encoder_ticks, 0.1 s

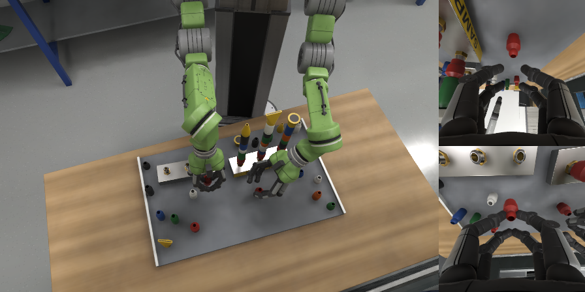R joints -10 -2 60 51 142 118 44, 590 -100 121, 23 7 -97, -28 96 0, 13, tips 18 -15 146, 18 14 146, -18 5 146, -18 -5 146. L joints -1 -3 38 71 66 -103 -116, 579 45 96, 29 -57 -77, 89 46 0, 28, tips 18 22 146, 18 -21 147, -18 -21 147, -18 21 147. Torso joints 758. Base. Camera 902 -55 992, -45 -3 -89, -8 100 1
1934,2029,2733,2627,3663,3389,2551,13,18,-15,146,18,14,146,-18,5,146,-18,-5,146,2033,2017,2482,2850,2804,881,729,28,18,22,146,18,-21,147,-18,-21,147,-18,21,147,758,0,0,2048

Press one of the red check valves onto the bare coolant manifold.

1972,1898,2806,2715,3651,3428,2489,0,18,-2,141,18,-6,137,-18,-14,136,-18,14,136,2032,2016,2483,2851,2802,881,730,28,18,22,146,18,-22,147,-18,-22,147,-18,22,147,758,0,0,2048
